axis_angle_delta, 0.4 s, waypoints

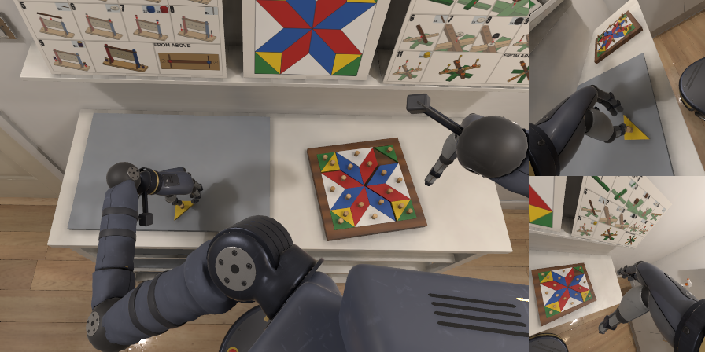R 432 86 465, 0 0 -100, 100 0 0, 96, tips 15 -12 123, 21 106 124, 4 106 125, -13 107 122, -28 104 102. L 140 526 72, 1 0 -100, -87 49 -1, 22, tips 15 -28 125, 24 -65 125, 6 -66 126, -10 -40 66, -21 -39 59. Base. Camera -24 141 1057, 33 25 -91, 65 -76 3

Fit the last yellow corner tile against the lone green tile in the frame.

right position: 0.0 0.0 0.0
left position: -1.4 0.9 -0.9; rotation: 0.20 0.62 -0.76 1.0; gripper: 2.2; thumb: 0.0 0.0 0.0; middle: 0.0 0.0 0.0; ring: 0.0 0.0 0.0; little: 0.0 0.0 0.0
base: 0.0 0.0 0.0
